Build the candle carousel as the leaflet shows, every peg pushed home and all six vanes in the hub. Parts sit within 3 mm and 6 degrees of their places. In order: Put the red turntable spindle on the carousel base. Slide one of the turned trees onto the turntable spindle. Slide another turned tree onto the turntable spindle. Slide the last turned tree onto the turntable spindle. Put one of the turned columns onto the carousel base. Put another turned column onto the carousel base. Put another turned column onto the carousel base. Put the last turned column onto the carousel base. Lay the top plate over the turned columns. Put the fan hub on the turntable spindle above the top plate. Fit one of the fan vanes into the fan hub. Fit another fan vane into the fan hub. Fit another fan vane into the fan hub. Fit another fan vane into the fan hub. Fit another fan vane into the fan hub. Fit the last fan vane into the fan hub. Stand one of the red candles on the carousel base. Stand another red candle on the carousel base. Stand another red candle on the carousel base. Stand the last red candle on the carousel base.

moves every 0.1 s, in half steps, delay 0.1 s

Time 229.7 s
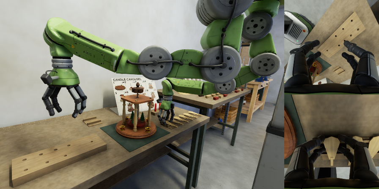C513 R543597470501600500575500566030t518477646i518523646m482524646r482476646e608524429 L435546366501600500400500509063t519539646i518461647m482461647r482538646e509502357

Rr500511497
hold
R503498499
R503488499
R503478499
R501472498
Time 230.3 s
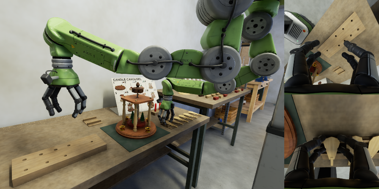C513 R543595470500600500575500566029t519477646i518523646m482524646r482476646e608524429 L435546366501600500400500509063t519539646i518461647m482461647r482538646e509502357

R501470498
R503474499
R502480501
hold
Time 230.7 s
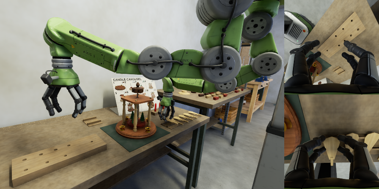C513 R543590470500600500575500566029t519477646i518523646m482524646r482476646e608522428 L435546365501600500400500509063t519539646i518461647m482461647r482538646e509502357

hold
hold
hold
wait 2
R502486501499510502500
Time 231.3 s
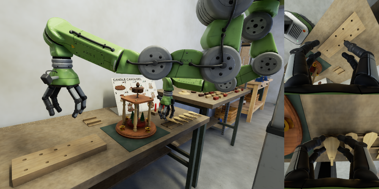C513 R543589470501600500575500566029t519477646i518523646m482524646r482476646e608522429 L435546366500600500400500509063t519539646i518461647m482461647r482538646e509502357

R499474502497522505500
R495454502494536510500
R492442502491548516500
R489430503490558517500
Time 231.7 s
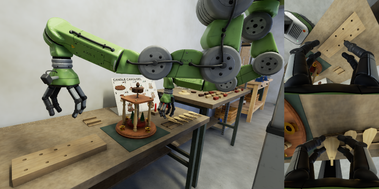C513 R542583470495600498586505551029t519477646i518523646m482524646r482476646e610521428 L435547366501600500400501509063t519539646i518461647m482461647r482538646e509502357

R489428503491562520500
R489430503493564521500
R489432503497564521500
R488436500500562521500
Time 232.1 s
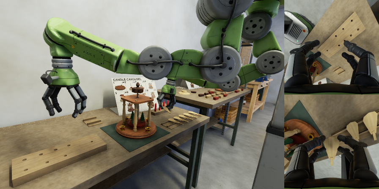C513 R539570471481598497597519515029t519477646i518523646m482524646r482476646e612521427 L435546366501600500400501509063t519539646i518461647m482461647r482538646e509502357

R487440499502562522500
R482436499503562520500
R476428498505562519500
R470424497508560518500
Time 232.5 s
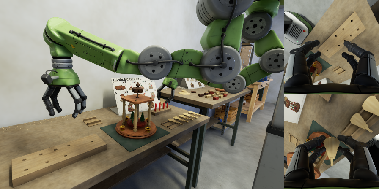C513 R535555471467594512588535468029t519477646i518523646m482524646r482476646e616522423 L435546365501600500400500509063t519539646i518461647m482461647r482538646e509502357

R464432494510558519500
R465446492509552517500
R468460491509544512500
R473474487505528507500
